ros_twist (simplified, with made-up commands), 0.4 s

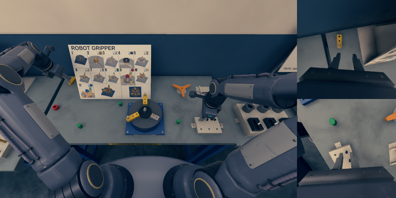R 355 -268 61, 0 0 -100, 96 -26 0, 21. L 585 484 101, 28 -8 -96, -28 -96 0, 38. Base. Head 0 54. Camera 45 1 647, 58 0 -81, 0 -100 0

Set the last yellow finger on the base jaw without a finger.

right_twist: {linear: {x: 0.000, y: 0.000, z: 0.000}, angular: {x: 0.00, y: 0.00, z: 0.00}}
right_gripper: {position: 0.021}
left_twist: {linear: {x: 0.149, y: 0.040, z: -0.067}, angular: {x: -0.03, y: -0.09, z: 0.24}}
left_gripper: {position: 0.038}
cmd_vel: {linear: {x: 0.000, y: 0.000}, angular: {z: 0.000}}
head: {pan: 0.00, tilt: 0.00}
